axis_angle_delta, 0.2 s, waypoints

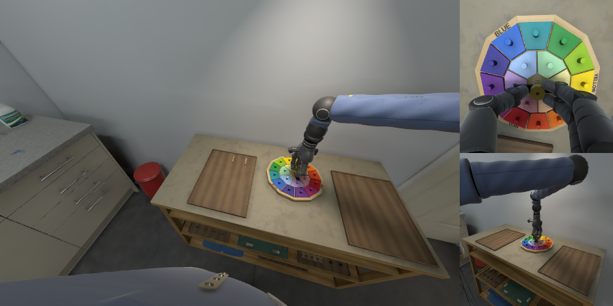R 743 -127 76, -1 0 -100, 97 25 -1, 26, tips 0 -27 176, 15 21 178, -15 23 179. Base. Camera 134 24 715, 66 25 -70, 35 -94 0

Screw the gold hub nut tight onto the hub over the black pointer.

position: 0.1 -0.2 0.0; rotation: -0.43 -0.38 0.82 0.2; gripper: 3.6; thumb: 0.0 -0.2 0.1; index: 0.0 0.7 0.0; middle: 0.0 0.6 0.0
base: 0.0 0.0 0.0
